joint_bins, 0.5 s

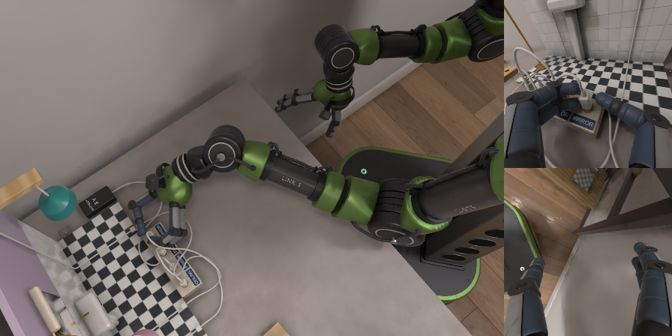R joints -23 -15 118 19 -110 30, 375 -61 677, 43 18 -88, 90 -14 41, 126, tips 0 -75 146, 12 74 147, -12 74 147. L joints -8 9 94 -47 -54 143, 634 340 821, 25 91 -33, 91 -34 -24, 19, tips 0 18 129, 12 -18 131, -12 -18 131. Torso joints 495. Camera 379 499 1684, 9 -37 -92, -98 -20 -2

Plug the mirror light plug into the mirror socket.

128 128 128 128 128 128 255 128 128 128 128 128 128 128 128 128 134 144 126 161 89 103 38 128 128 128 128 128 128 128 128 128 128
